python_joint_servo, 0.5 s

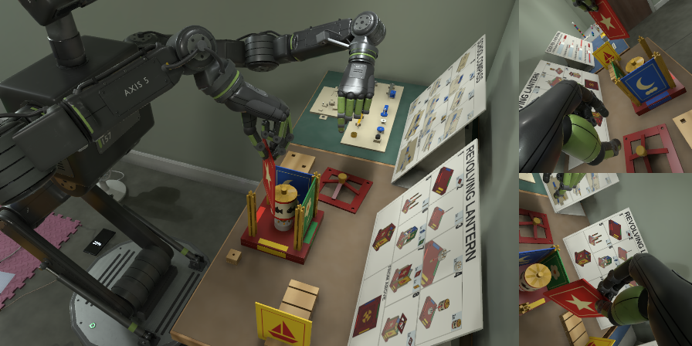R joints 123 33 -94 95 89 -73 28, 525 -90 1078, 16 -17 -97, 83 55 4, 0, tips 15 40 124, 24 53 125, 6 53 125, -10 43 56, -22 42 51. L joints 86 27 -47 42 103 -98 -66, 602 191 980, 1 -21 -98, -7 98 -21, 22, tips 15 -21 124, 15 -73 125, 7 -43 74, -10 -40 66, -22 -39 59. Torso joints 292. Base. Camera 747 -643 1540, -30 70 -65, 92 38 -2
right.servo_j([2.146, 0.578, -1.633, 1.661, 1.553, -1.277, 0.482])
right.gripper.move(0.000)
right.move_thumb(0.015, 0.040, 0.124)
right.move_index(0.024, 0.053, 0.125)
right.move_middle(0.006, 0.053, 0.125)
right.move_ring(-0.010, 0.043, 0.056)
right.move_little(-0.022, 0.042, 0.051)
left.servo_j([1.507, 0.463, -0.818, 0.729, 1.800, -1.705, -1.146])
left.gripper.move(0.022)
left.move_thumb(0.015, -0.021, 0.124)
left.move_index(0.015, -0.073, 0.125)
left.move_middle(0.007, -0.043, 0.074)
left.move_ring(-0.010, -0.040, 0.066)
left.move_little(-0.022, -0.039, 0.059)
torso.move(0.292)
base.move(0.000, 0.000, 0.000)

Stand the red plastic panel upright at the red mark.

right.servo_j([2.229, 0.428, -1.692, 1.685, 1.506, -1.414, 0.884])
right.move_thumb(0.016, 0.050, 0.120)
right.move_index(0.023, 0.047, 0.124)
right.move_middle(0.006, 0.049, 0.123)
right.move_ring(-0.010, 0.044, 0.056)
right.move_little(-0.021, 0.041, 0.051)
left.servo_j([1.503, 0.465, -0.818, 0.732, 1.801, -1.703, -1.147])
left.move_little(-0.021, -0.039, 0.060)
torso.move(0.294)
